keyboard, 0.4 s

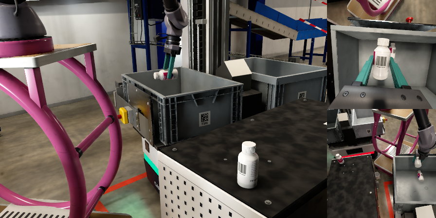R 3 245 1240, -22 97 -7, -38 -2 93, 44. Camera 1073, -2 31 95, 100 5 0

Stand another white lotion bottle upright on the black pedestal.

> d4 r28 s67 k1 e11 j11 x6
